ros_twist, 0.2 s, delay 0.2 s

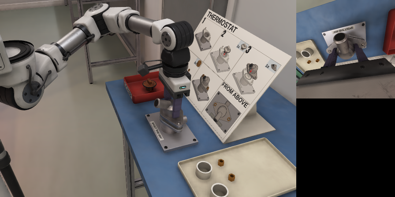R 613 -197 91, 0 0 -100, 21 98 0, 52. Camera 231 -688 568, 42 69 -58, 86 -52 0

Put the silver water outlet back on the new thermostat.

twist: {linear: {x: 0.000, y: -0.001, z: -0.007}, angular: {x: 0.00, y: 0.00, z: 0.00}}
gripper: {position: 0.042}
